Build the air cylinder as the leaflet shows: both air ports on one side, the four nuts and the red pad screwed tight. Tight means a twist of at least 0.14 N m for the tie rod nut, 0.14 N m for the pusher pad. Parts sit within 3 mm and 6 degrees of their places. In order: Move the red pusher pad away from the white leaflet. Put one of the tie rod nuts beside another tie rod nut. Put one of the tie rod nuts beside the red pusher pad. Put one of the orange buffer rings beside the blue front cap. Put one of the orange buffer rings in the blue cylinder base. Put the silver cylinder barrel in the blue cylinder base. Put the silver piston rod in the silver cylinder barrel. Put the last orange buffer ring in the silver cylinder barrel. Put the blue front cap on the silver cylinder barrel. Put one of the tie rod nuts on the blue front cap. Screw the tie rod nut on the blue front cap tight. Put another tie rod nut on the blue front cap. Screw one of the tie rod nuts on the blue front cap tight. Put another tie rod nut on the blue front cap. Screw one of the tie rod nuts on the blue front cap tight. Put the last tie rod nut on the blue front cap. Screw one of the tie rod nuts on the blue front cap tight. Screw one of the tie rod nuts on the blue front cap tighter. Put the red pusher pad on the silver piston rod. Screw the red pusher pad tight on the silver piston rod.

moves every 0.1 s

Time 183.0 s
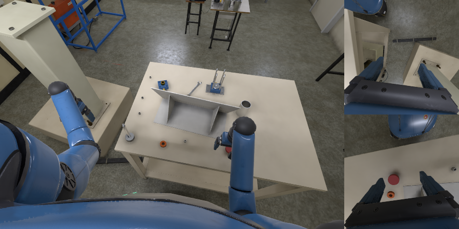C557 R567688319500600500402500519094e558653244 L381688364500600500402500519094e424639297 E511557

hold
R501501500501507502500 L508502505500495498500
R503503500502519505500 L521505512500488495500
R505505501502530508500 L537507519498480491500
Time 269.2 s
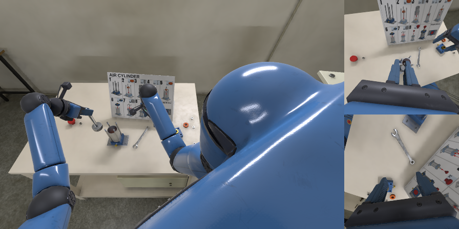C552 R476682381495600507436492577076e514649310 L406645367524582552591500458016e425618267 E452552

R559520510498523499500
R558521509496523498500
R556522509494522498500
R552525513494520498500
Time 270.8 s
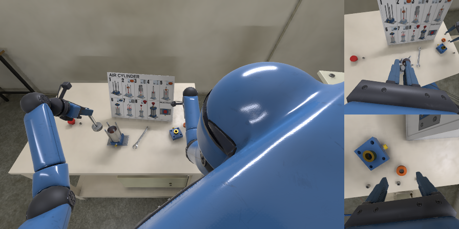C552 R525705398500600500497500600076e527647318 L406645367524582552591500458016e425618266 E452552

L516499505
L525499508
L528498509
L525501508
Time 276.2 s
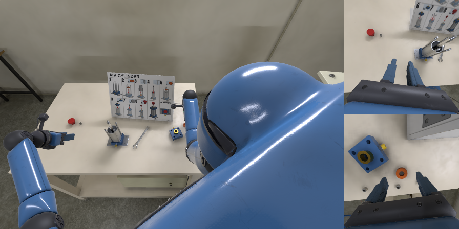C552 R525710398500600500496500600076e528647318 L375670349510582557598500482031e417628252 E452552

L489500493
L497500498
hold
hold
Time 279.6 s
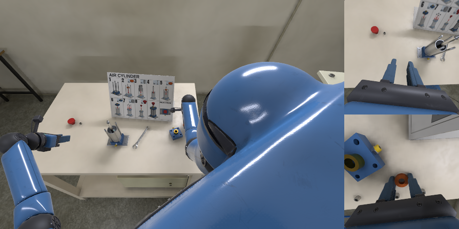C552 R524720399500600500496500600035e527646320 L372670347509582556599500484031e416628251 E452552

R500482499
R496463499501497500500
R480455497501488500500
R462455494500479500500
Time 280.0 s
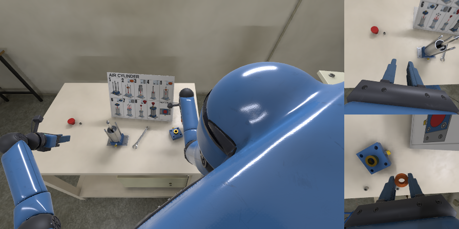C552 R518704398500600502483498599035e526647317 L372670347509582556599500484031e415628251 E452552

R450459492499477500500
R444465491499477500500
R441471490500479500500
R439475489500481500500
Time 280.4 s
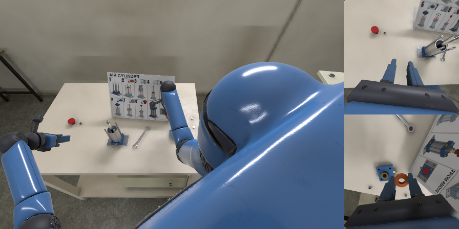C552 R493690394500600502452499588035e518647318 L372670347509582556599500484031e416628251 E452552

R440476487500483501500
R442475486500484501500
R442474485501484501500
R441474485501484501500
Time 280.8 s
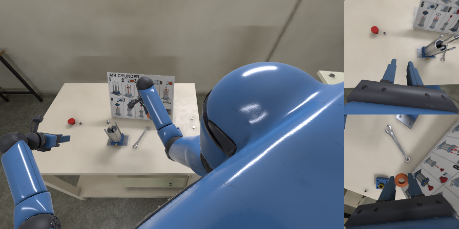C552 R470680388499600502434498575035e507644319 L372670347509582556599500484031e416628251 E452552

R440474486502483502500
R440474487503482502500
R442472486503481502500
R443471483503479503500
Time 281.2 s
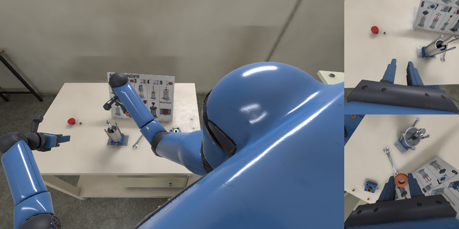C552 R441666381495600506414493550035e494638321 L372670347509582556599500484031e416628251 E452552

R444474479502476502500
R448480476500473499500
R459492478497472496500
R472504483496474494500
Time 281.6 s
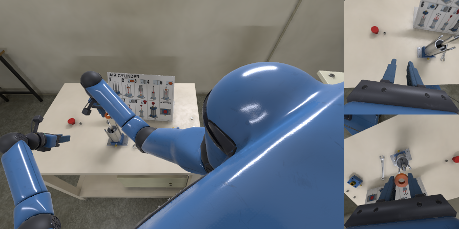C552 R421660373496600504401496516035e480630322 L372670347509582556599500484031e416628252 E452552

R486512491497483496500
R496514498498493499500
R501510501499498500500
R502504500
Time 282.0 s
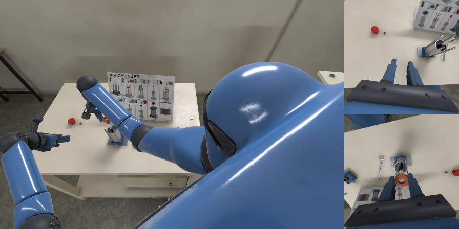C552 R418666370500600500400500500035e478627321 L372670347509582556599500484031e416628251 E452552

hold
hold
hold
hold
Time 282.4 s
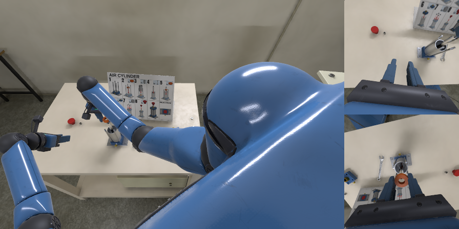C552 R418666370500600500400500500035e478628322 L372670347509582556599500484031e416628251 E452552

R501500500
R501502499
R501511499
R501518499
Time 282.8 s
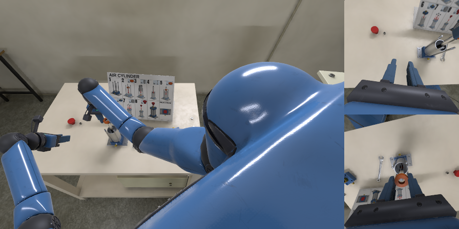C552 R418669370500600500400500500035e478628321 L372670347509582556599500484031e416628251 E452552

R501517499
R500512500
R500506500
hold
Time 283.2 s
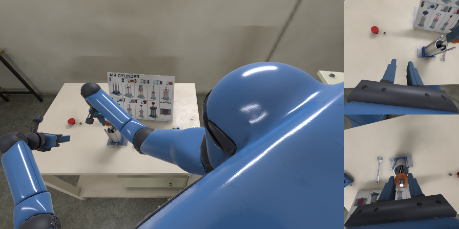C552 R418674370500600500400500500035e479629320 L372670347509582556599500484031e416628251 E452552

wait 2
R500500500
R500507500
R500520500
R500526500
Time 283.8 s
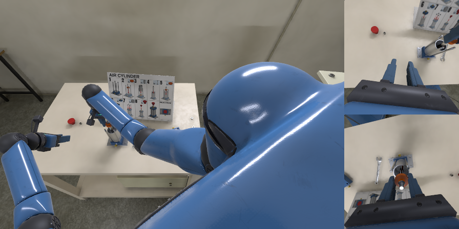C552 R418678370500600500400500500035e479630320 L372670347509582556599500484031e416628251 E452552

R500523500
R500517500
R500513500
R500508499
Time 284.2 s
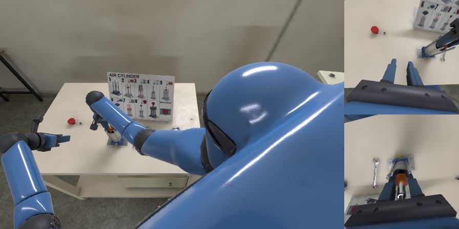C552 R418687370500600500400500500035e480631320 L372670347509582556599500484031e416628251 E452552

hold
R500500500
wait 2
R500499500500500500514
R500499500500500500511
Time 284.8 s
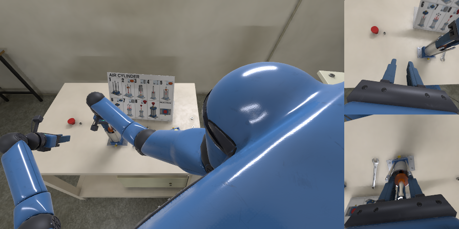C552 R418687370500600500400500500035e480631320 L372670347509582556599500484031e416628251 E452552

hold
hold
hold
hold
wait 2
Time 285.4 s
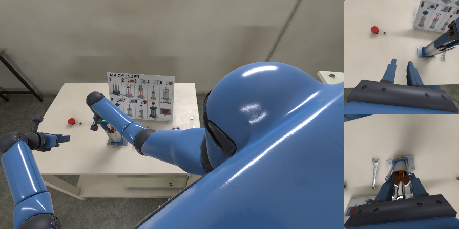C552 R418687370500600500400500500046e480630320 L372670347509582556599500484031e416628251 E452552

R500487499500500500540
R500472499500500500540
R500460501500501500540
R504454504501503500540
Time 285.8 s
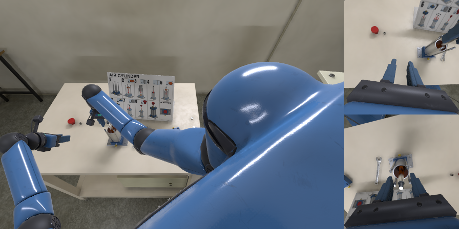C552 R418674370500600500400500501048e479630320 L372670347509582556599500484031e416628251 E452552

R518460517501511501540
R534474528501518502537
R546495526
R552513518500499500500
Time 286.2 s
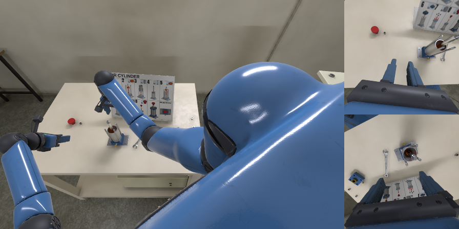C552 R434666380498600502402497517092e486632324 L372670347509582556599500484031e416628251 E452552

R555523508500489499500
R555526501501485499500
R555525499500488499500
R557522500499493498500
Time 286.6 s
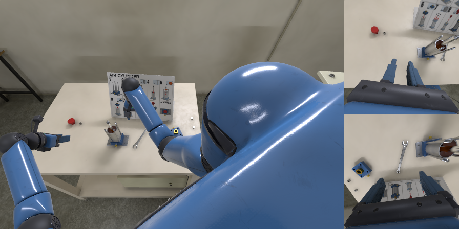C552 R459677382498600501400498499092e501642319 L372670347509582556599500484031e416628251 E452552

R558520502
R558519503500498499500
R559519502500495499500
R558520499500492499500
